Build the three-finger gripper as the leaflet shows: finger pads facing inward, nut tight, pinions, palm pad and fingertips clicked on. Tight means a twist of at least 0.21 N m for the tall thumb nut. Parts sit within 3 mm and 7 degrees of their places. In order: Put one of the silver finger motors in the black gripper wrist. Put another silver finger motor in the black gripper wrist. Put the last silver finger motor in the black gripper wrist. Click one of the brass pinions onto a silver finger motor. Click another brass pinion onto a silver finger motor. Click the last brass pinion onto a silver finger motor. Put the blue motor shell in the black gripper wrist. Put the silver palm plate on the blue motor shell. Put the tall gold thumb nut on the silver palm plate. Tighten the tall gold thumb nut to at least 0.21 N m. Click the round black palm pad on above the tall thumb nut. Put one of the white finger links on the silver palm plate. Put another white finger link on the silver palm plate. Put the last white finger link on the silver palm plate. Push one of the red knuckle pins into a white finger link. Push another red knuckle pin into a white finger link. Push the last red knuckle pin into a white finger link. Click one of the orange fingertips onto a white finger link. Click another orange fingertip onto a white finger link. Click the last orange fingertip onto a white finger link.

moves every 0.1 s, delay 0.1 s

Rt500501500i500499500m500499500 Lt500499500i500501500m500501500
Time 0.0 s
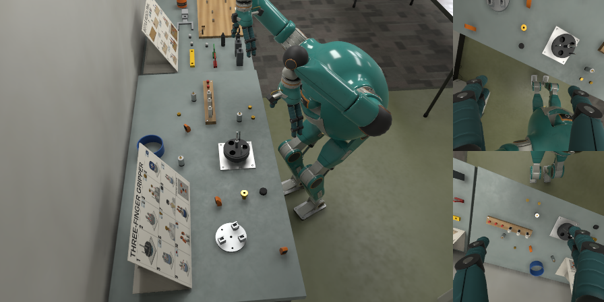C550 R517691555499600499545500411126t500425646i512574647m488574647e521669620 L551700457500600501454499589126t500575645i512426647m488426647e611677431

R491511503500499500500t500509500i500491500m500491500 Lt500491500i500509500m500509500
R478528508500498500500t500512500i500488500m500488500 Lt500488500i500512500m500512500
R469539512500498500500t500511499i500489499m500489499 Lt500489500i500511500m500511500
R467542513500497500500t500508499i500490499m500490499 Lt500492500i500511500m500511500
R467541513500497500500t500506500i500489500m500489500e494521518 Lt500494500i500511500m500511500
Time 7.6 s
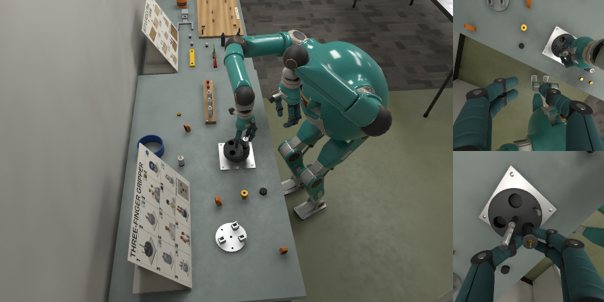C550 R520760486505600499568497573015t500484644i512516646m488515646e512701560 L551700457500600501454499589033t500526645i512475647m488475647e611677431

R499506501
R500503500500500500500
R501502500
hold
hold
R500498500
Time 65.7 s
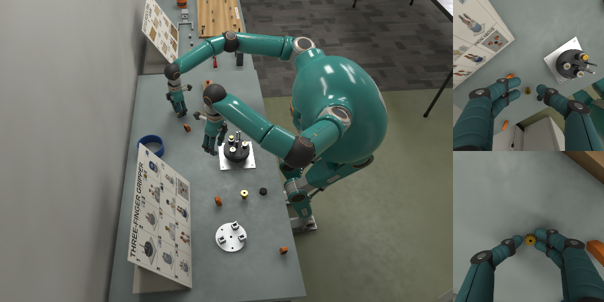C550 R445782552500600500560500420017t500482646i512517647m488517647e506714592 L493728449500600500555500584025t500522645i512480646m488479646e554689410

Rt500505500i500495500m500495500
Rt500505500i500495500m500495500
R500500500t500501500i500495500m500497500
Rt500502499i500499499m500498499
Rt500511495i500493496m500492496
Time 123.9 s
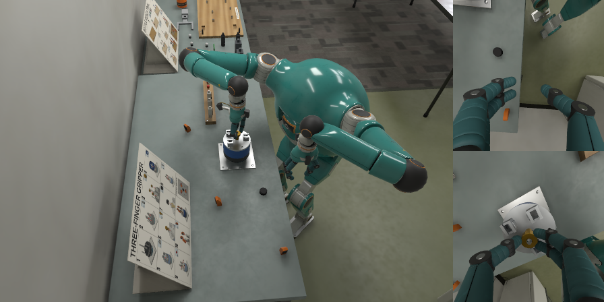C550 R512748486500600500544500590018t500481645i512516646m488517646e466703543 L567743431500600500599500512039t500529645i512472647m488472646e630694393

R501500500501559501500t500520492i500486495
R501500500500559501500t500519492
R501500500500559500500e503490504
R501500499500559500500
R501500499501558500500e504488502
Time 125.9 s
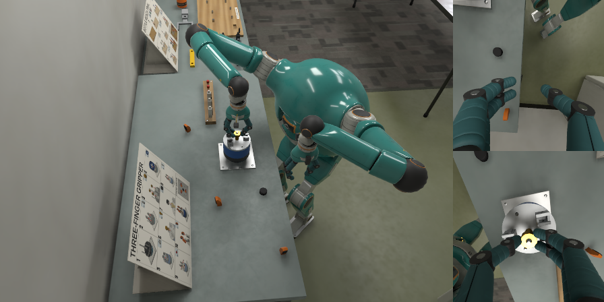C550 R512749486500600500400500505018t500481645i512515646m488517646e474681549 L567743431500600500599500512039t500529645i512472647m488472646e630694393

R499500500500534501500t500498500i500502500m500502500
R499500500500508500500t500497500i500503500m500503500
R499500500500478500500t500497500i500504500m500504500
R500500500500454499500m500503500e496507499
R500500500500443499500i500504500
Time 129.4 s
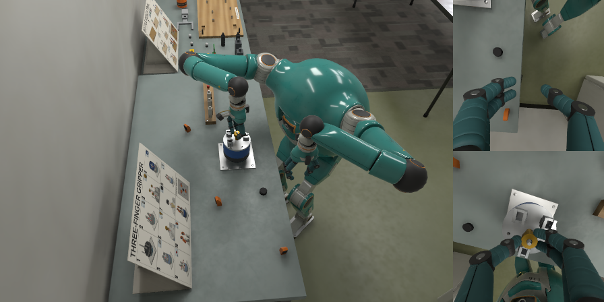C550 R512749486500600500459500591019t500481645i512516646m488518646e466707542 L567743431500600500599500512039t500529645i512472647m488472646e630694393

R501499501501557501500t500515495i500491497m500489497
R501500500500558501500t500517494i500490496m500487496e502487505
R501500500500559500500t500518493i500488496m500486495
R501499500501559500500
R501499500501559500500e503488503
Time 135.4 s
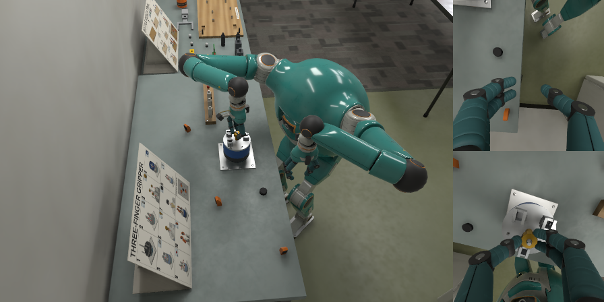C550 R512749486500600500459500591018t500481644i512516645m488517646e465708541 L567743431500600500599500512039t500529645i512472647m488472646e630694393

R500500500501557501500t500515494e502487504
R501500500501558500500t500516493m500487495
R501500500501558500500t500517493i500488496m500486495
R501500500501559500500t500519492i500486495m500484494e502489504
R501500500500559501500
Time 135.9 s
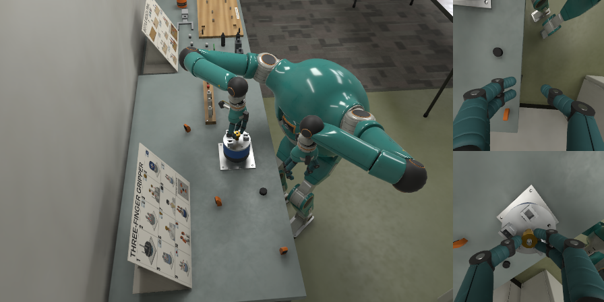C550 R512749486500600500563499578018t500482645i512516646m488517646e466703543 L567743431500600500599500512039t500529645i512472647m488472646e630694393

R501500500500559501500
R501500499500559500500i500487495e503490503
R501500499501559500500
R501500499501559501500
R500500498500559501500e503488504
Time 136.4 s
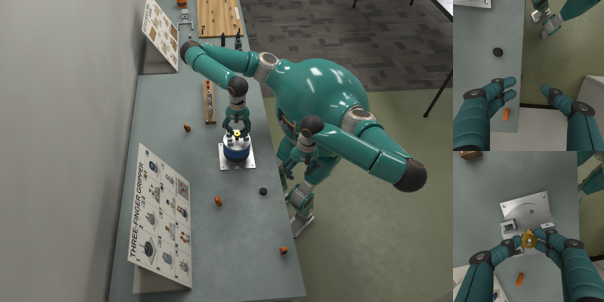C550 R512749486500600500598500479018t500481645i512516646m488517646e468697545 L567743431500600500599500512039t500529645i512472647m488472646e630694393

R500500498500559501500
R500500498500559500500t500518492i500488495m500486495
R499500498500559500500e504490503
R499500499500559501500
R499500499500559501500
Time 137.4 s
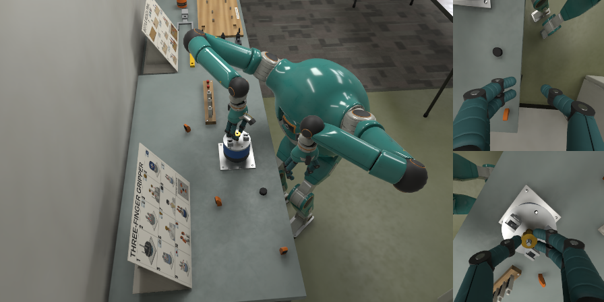C550 R512749486500600500425500434018t500481645i512515645m488516646e472686548 L567743431500600500599500512039t500529645i512472647m488472646e630694393

R498501500500559500500t500520492e505490503
R498500500501559500500t500515494i500491497m500489496
R499500500501559501500t500505498i500497499m500496499
R499500501501555501500t500499500i500501500m500501500
R499499501500534501500t500498500i500502500m500502500
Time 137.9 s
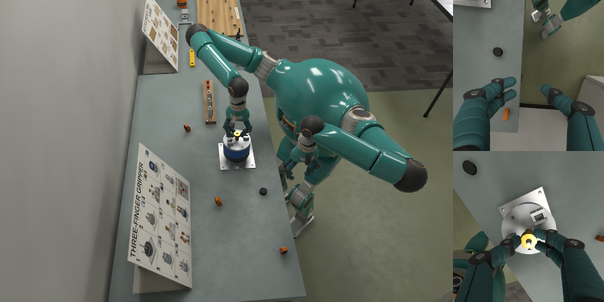C550 R512749486500600500404500527019t500480645i512516646m488517646e474681549 L567743431500600500599500512039t500529645i512472647m488472646e630694393

R499498500500508500500t500497500i500503500m500503500e503495502
R500498500500477500500i500503500m500503500
R500499500499454500500m500503500
R500500500499443499500i500503500m500503500
R500500500500441499500i500503500m500503500e495509498
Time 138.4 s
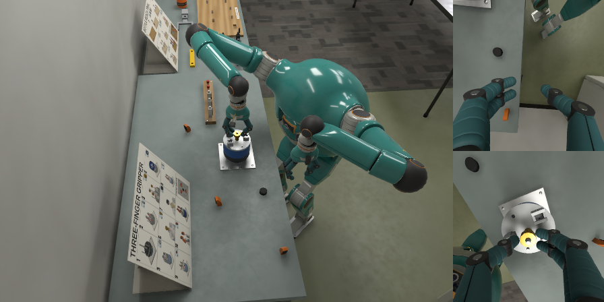C550 R512748486500600500401500512026t500477645i512520646m488521646e474681549 L567743431500600500599500512039t500529645i512472647m488472646e630694393

R500500500500441500500t500499500
R500500500500441500500i500502500
R500500500500441499500i500502500e495509498
R500500499499441499500i500501500
R500500499499441499500i500501501
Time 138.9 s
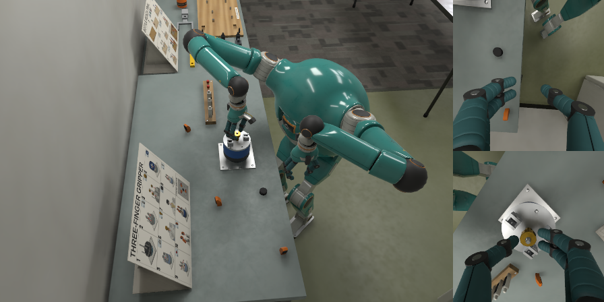C550 R512748486500600500445500416030t500476645i512523646m488523646e472686548 L567743431500600500599500512039t500529645i512472647m488472646e630694393

R500501500500441499500e496509498
R500500500500442500500
R501500500499441500500
R500500500500441499500e496510498
R500500500500441499500
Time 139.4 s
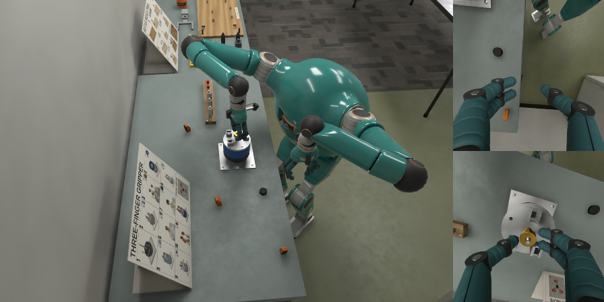C550 R512748486500600500540500408031t500476645i512524647m488523646e469692546 L567743431500600500599500512039t500529645i512472647m488472646e630694393

R500500500500442500500
R500500500499442500500e497509498
R500500500499441499500
R500500500500441499500e497509497
R500500500500442500500
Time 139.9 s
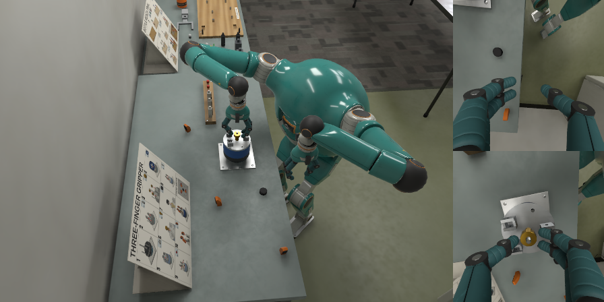C550 R512748486500600500600500506031t500476645i512524647m488523646e468697545 L567743431500600500599500512039t500529645i512472647m488472646e630694393

R500500500499441500500
R500501500499441499500e498511497
R500500500500442499500
R500499500500442500500e499508495
R500500500499442500500t500503500i500496500m500497500
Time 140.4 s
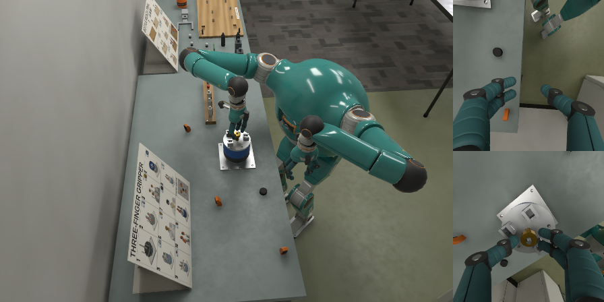C550 R512748486500600500550500587031t500476645i512524647m488523646e466703543 L567743431500600500599500512039t500529645i512472647m488472646e630694393

R500502500499441500500t500504500i500495500m500496500e498510497
R500503500499445499500t500504500i500495500m500496500
R500502500500466500500t500504500i500495500m500496500
R500501500500488500500t500499500i500495500m500496500
Rm500496500
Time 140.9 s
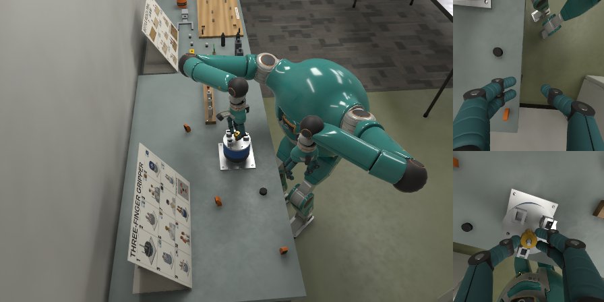C550 R512749486500600500457500590022t500479645i512518647m488519646e465708541 L567743431500600500599500512039t500529645i512472647m488472646e630694393

Rt500508497i500494497m500495498
R500501500500504500500t500518494i500488495m500489496
R500501500500524500500t500523490i500484493m500485493
R500500500501545500500t500521491m500485494e501491504
R500500500501555501500
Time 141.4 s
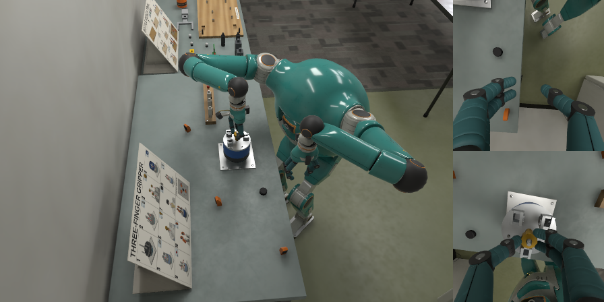C550 R512749486500600500480500598018t500481645i512515646m488517646e465708541 L567743431500600500599500512039t500529645i512472647m488472646e630694393

R500500500501557501500
R501500500500556500500t500519492e502488505
R501500500500556500500
R501500500501556501500
R501500500501557500500
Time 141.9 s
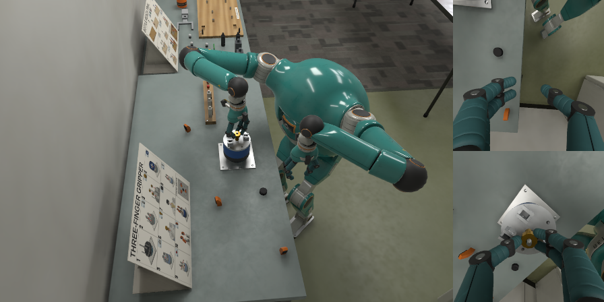C550 R512749486500600500575500566018t500481645i512515646m488517646e466702544 L567743431500600500599500512039t500529645i512472647m488472646e630694393

R501500499500557500500e503489504
R500500499500556501500
R501500499501557501500
R500500499501557500500e503489503
R500500499500557500500
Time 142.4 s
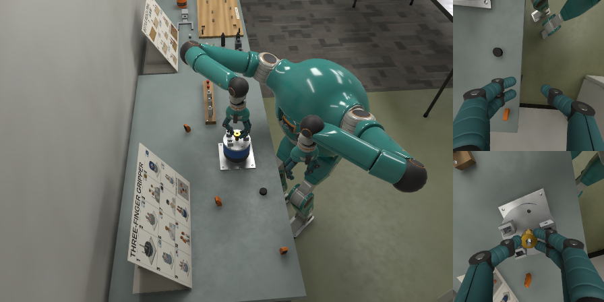C550 R512749486500600500597500477018t500481645i512515646m488516646e468697545 L567743431500600500599500512039t500529645i512472647m488472646e630694393

R500500499500556501500
R500500498500557501500
R499500498500557501500e504489503
R499500499500557500500
R499500499500556500500
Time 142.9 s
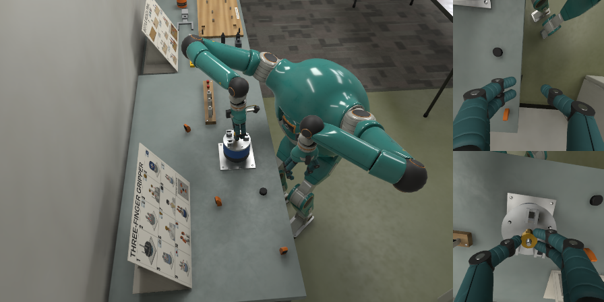C550 R512749486500600500516500401018t500481645i512515646m488516646e470691547 L567743431500600500599500512039t500529645i512472647m488472646e630694393

R499500499501557501500e503490502
R499500499501557501500i500486495m500486495
R499500499500557501500
R498500500500553501500e505490503
R498500500500534500500i500487495
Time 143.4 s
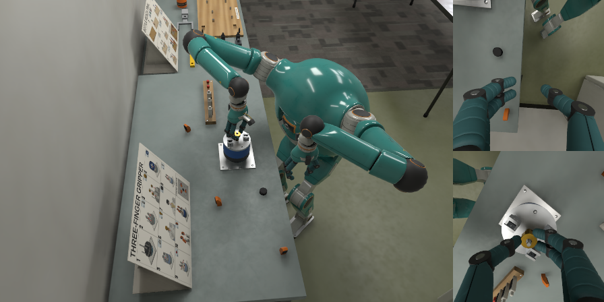C550 R512749486500600500429500430018t500481645i512515646m488517646e471687548 L567743431500600500599500512039t500529645i512472647m488472646e630694393

R498500501i500490496
Rt500519492i500492496
Rt500518493i500493497
R498500502501503501500m500486495
R498500502501515501500
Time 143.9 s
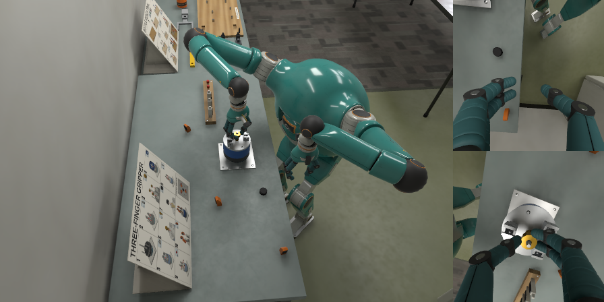C550 R512749485500600499412500453017t500481645i512512645m488517646e472685548 L567743431500600500599500512039t500529645i512472647m488472646e630694393

R498500502501525500500t500517493
R497500502501519500500i500494498
R497500503501508500500
Ri500498499
hold
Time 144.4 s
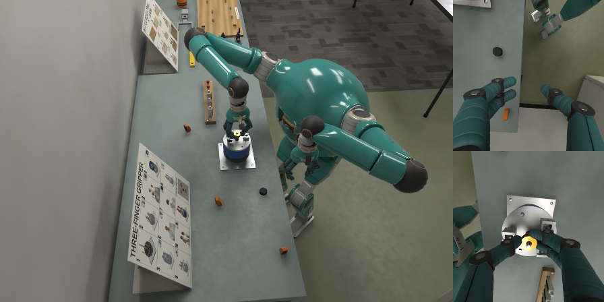C550 R512749485501600500402501478016t500481645i512510645m488518646e473684548 L567743431500600500599500512039t500529645i512472647m488472646e630694393

R498501504501502501500t500515494
R498501504501515501500i500499500
R498500504501525501500
R498500505501519500500
hold
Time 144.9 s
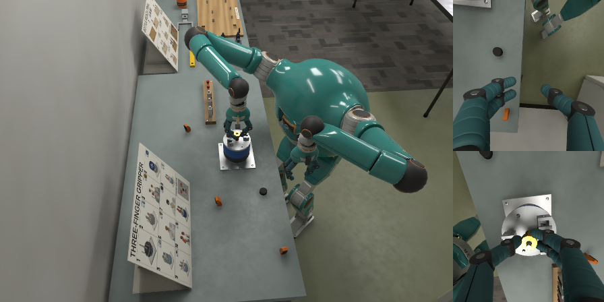C550 R512749485500600500400500498016t500481645i512511646m488519646e473683548 L567743431500600500599500512039t500529645i512472647m488472646e630694393

hold
R499501503501515501500e503494501
R499501503501527501500
R499501503501520500500
hold
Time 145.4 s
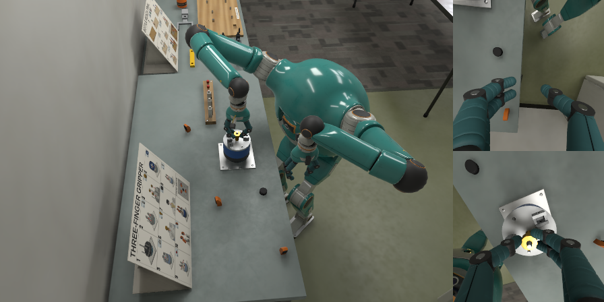C550 R512749485500600499403500523016t500481645i512511646m488519647e474681548 L567743431500600500599500512039t500529645i512472647m488472646e630694393

Rt500514494i500500499
Rt500513495
R500500505501503500500i500501500m500485495
R500500505501515500500t500514494m500485494
R500501505501525500500
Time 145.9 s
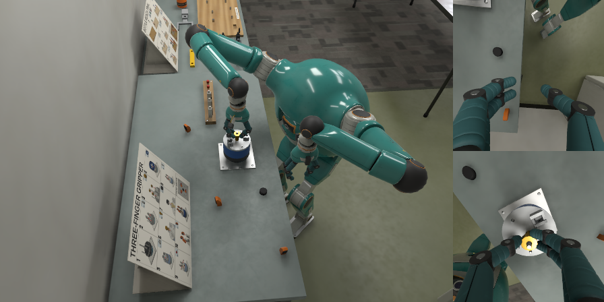C550 R512749485500600499406500534016t500482645i512511645m488519647e474681548 L567743431500600500599500512039t500529645i512472647m488472646e630694393

R500501504501519500500i500497499
Rt500516494i500495498m500485494
Rt500516493i500494498m500485494
Rt500517493m500484494
Rt500513495i500495499m500488496
Rt500504499i500499500m500496499
Rt500499500i500501500m500501500
Rt500498500i500502500m500502500
Rt500497500i500504500m500503500
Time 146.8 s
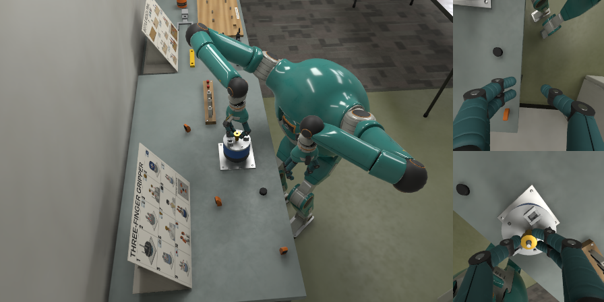C550 R512749485500600499415501553019t500480645i512513646m488519646e475680549 L567743431500600500599500512039t500529645i512472647m488472646e630694393

Rt500497500i500504500m500504500
Ri500503500m500502500
Rm500501500
Ri500505500m500501500
Ri500505500
R500499500
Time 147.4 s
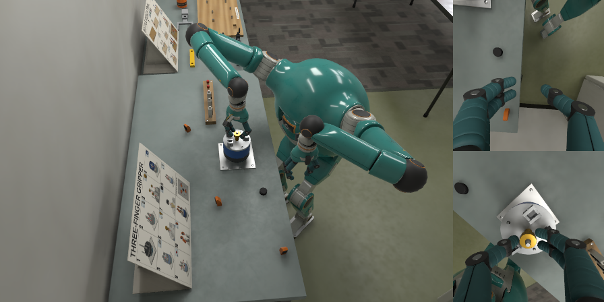C550 R512750486500600500415500553027t500476645i512519646m488522646e475680549 L567743431500600500599500512039t500529645i512472647m488472646e630694393

R500498500
R500496500500497500500
R500497500500478500500t500499500e500500500
R500499499499457500500
R500500499499447500500
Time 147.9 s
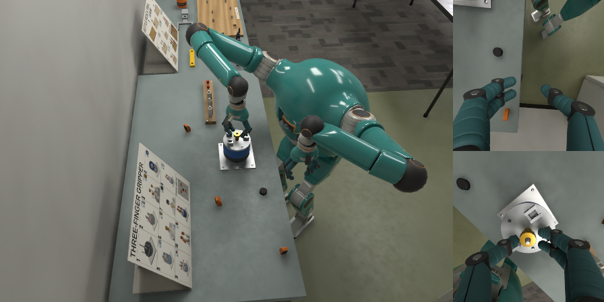C550 R512748486500600500409500541030t500476645i512523646m488523646e475680549 L567743431500600500599500512039t500529645i512472647m488472646e630694393

R500500500500446499500e495509498
R500500500500446499500
R500500500500446499500
R500501500499446500500e496509498
R500501500499446500500t500504500i500496500m500496500
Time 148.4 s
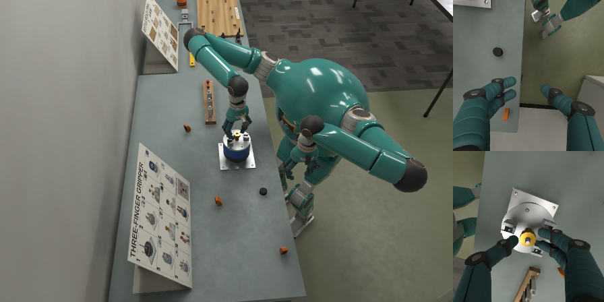C550 R512748486500600500416500445031t500475645i512523646m488523646e472686548 L567743431500600500599500512039t500529645i512472647m488472646e630694393

R501502501500446499500t500505500m500495500
R500503500500450499500i500495500e497508498
R499502499500469500500t500499500i500495500m500495500
R500501500500489500500i500495500m500496500
Rt500504499i500499500m500499500
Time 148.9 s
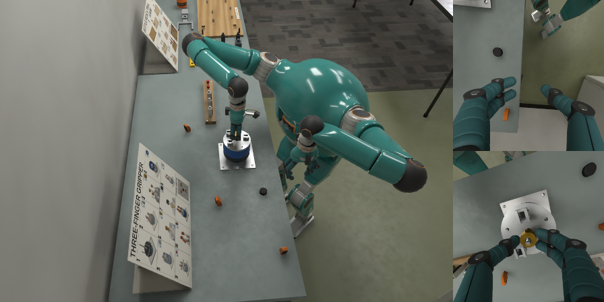C550 R512749486500600500486500401023t500478646i512519646m488519646e470690547 L567743431500600500599500512039t500529645i512472647m488472646e630694393

Rt500514496i500494497m500494497
R500500500500502500500t500520492i500488495m500488495
R500500499500512500500t500520492i500486494m500487494
R500500499500524500500i500486495m500486495
R500500499500529500500t500521491i500485494m500485494
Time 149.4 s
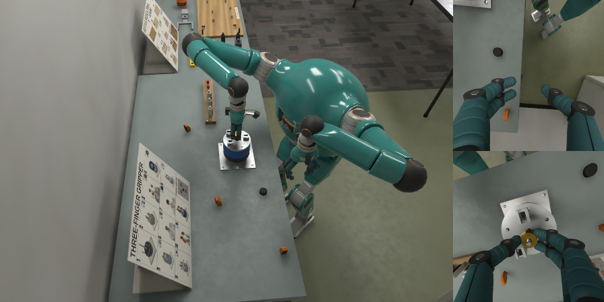C550 R512750486500600500483500402018t500481645i512516646m488516646e470690547 L567743431500600500599500512039t500529645i512472647m488472646e630694393

R500499499500528501500
R499499499500519501500i500486495
hold
Rt500520492i500490496m500484494
hold
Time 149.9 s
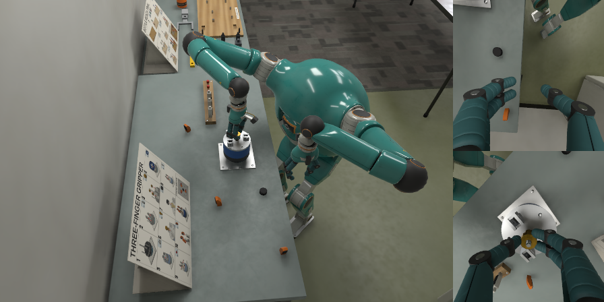C550 R512750486500600500448500414017t500481645i512513645m488516646e471688547 L567743431500600500599500512039t500529645i512472647m488472646e630694393

R498500500500503500500
R498500500500515500500t500519492i500491496m500485494
R498500500500526500500e503493503
R497499501500520501500i500493497
hold
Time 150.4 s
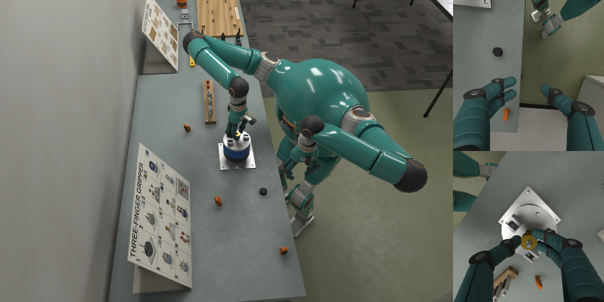C550 R513750485501600500433500426017t500481645i512512645m488517646e471687547 L567743431500600500599500512039t500529645i512472647m488472646e630694393

hold
hold
Rt500510497i500497499m500491497 L486514504
Rt500501500i500499500m500499500 L472529508e468505496
R496500502501501500500t500498500i500501500m500501500 L467535510e461507497
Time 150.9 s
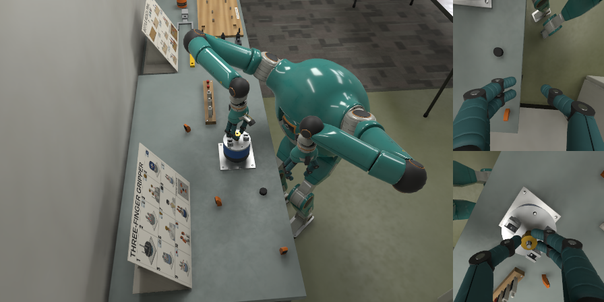C550 R513750485500600499428500430017t500481645i512512645m488518646e472686548 L566744431500600500599500512039t500529645i512472647m488472646e627695393

Rt500498500i500502500m500503500 L468534510e462510498
Rt500498499i500503499m500504500 L469534510
Rt500498499m500504500 L469534510
Ri500502499 L469535510
R500498500t500501500i500501500m500501500 L470532509
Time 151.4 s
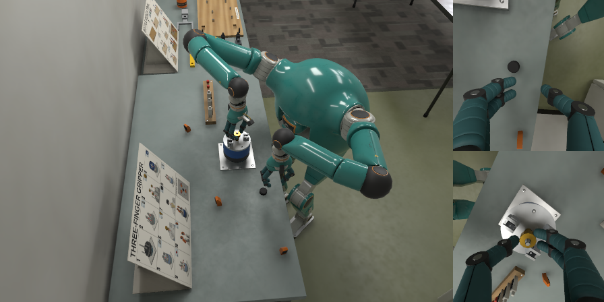C550 R512750486500600500428500431026t500476645i512517645m488521646e472686548 L547765437501600500599499512039t500529645i512472647m488472646e605701392

R498487500500499500500 L482519505
R493477501500497500500i500499500 L495506502
R477481503499490500500i500502501
R461492505499483500500t500499500i500504501
R452499507500480499500i500505501 L499500500
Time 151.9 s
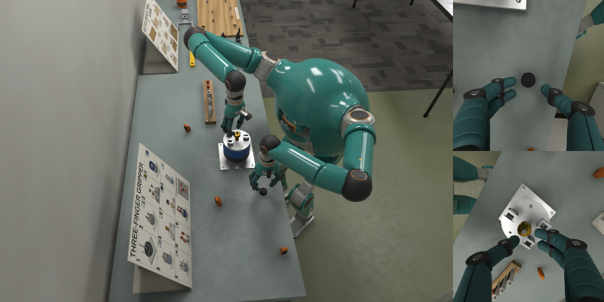C550 R507743486500600500433500426026t500477645i512518645m488522646e472686552 L539774439500600500599500512039t500529645i512472647m488472646e596706393

R451501507500479500500m500501500
R452502506500479500500
R452501506500479500500e498508516
R451501507500478501500
R452501506499478501500
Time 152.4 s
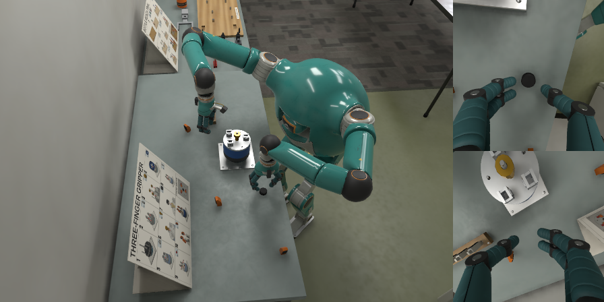C550 R481743490501600500465501406030t500476645i512522646m488523646e469693563 L539774439500600500599500512039t500529645i512472647m488472646e596706393

R452501506499479500500
R454501506500480501500
R472501504500487501500
hold
R500500500
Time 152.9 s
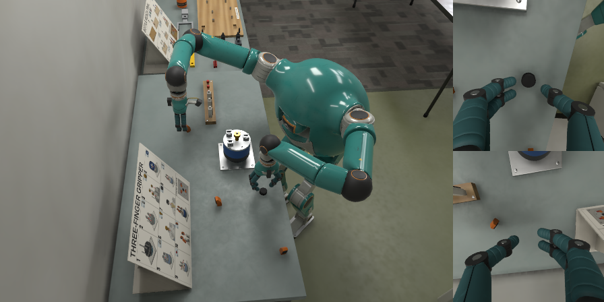C550 R457743494501600500500500400030t500476645i512522646m488523646e468697566 L539774439500600500599500512039t500529645i512472647m488472646e596706393

hold
L500501500
L501509500501500500500
L501518501e499506499
L501521501
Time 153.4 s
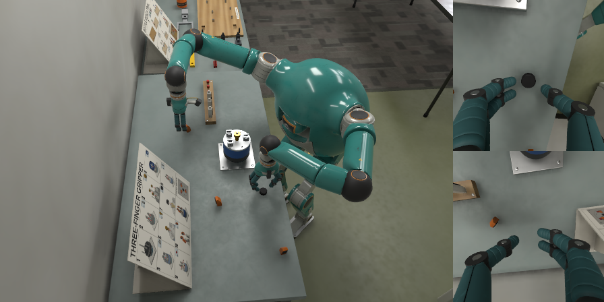C550 R457743494500600500500500400030t500476645i512522646m488523646e468697566 L539775439500600500599500512039t500529645i512472647m488472646e596707393

L500518500
L500511500
hold
hold
L500500500t500492500i500508500m500507500
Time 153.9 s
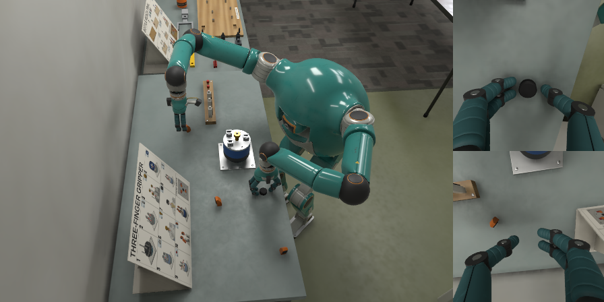C550 R457743494500600500500500400030t500476645i512522646m488523646e468697566 L539782439500600500599500512039t500529645i512472646m488472646e595710393

Lt500489500i500511500m500511500
Lt500495500i500504500m500504501
Lt500493498i500506499m500505499
Lt500487495i500509497m500510497
Lt500483493i500513495m500514495
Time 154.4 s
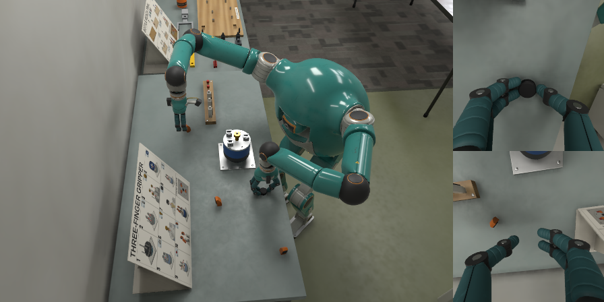C550 R457743494500600500500500400030t500476645i512522646m488523646e468697566 L539782439500600500599500512023t500520645i512481646m488479646e595710393

hold
Lt500484494i500512496m500515495
Lt500487495i500509497m500513496
L500499500t500490497i500507498m500511497
L500495500
